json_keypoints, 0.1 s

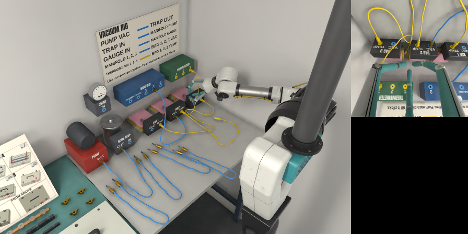R 678 -485 145, 72 0 -69, 34 87 36, 18, tips 0 -15 199, 13 8 199, -13 8 199. Base. Camera -149 555 1101, 51 -57 -64, -74 -67 0
{"arm": {"points": [591.1, -484.3, 227.5, 671.6, -501.1, 138.1, 684.5, -468.1, 151.6], "thumb": [0.0, -15.2, 199.2], "index": [13.2, 7.6, 199.2], "middle": [-13.4, 7.7, 199.1]}, "base": [0.0, 0.0, 0.000]}

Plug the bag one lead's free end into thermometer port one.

{"arm": {"points": [574.5, -478.6, 187.3, 654.0, -495.9, 97.0, 667.5, -462.2, 110.8], "thumb": [0.0, -15.3, 199.1], "middle": [-13.5, 7.6, 199.1]}}
